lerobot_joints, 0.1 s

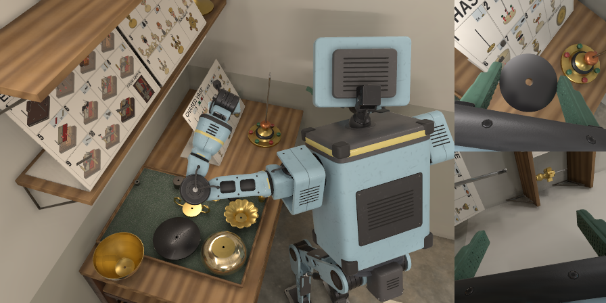R joints 63 26 -33 138 18 -34 -60, 477 -34 341, 62 70 34, -23 -25 94, 110. L joints 110 86 -43 127 92 -87 32, 445 382 310, 62 -12 -78, -19 -98 0, 69. Torso joints 367. Base. Camera -591 700 1274, 64 -21 -74, -32 -95 -1
{"right_j1.pos": 62.6, "right_j2.pos": 25.6, "right_j3.pos": -32.6, "right_j4.pos": 138.0, "right_j5.pos": 17.6, "right_j6.pos": -34.2, "right_j7.pos": -59.7, "right_grip.pos": 100, "left_j1.pos": 110.1, "left_j2.pos": 85.6, "left_j3.pos": -43.2, "left_j4.pos": 127.5, "left_j5.pos": 91.7, "left_j6.pos": -86.7, "left_j7.pos": 31.9, "left_grip.pos": 63, "t1.pos": 367.4, "forward.pos": 0.0, "left.pos": 0.0, "turn_left.pos": 0.0}

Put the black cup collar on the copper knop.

{"right_j1.pos": 62.6, "right_j2.pos": 25.7, "right_j3.pos": -32.6, "right_j4.pos": 138.1, "right_j5.pos": 17.7, "right_j6.pos": -34.1, "right_j7.pos": -59.7, "right_grip.pos": 100, "left_j1.pos": 114.5, "left_j2.pos": 74.7, "left_j3.pos": -41.0, "left_j4.pos": 125.2, "left_j5.pos": 91.1, "left_j6.pos": -94.8, "left_j7.pos": 35.7, "left_grip.pos": 54, "t1.pos": 367.5, "forward.pos": 0.0, "left.pos": 0.0, "turn_left.pos": 0.0}
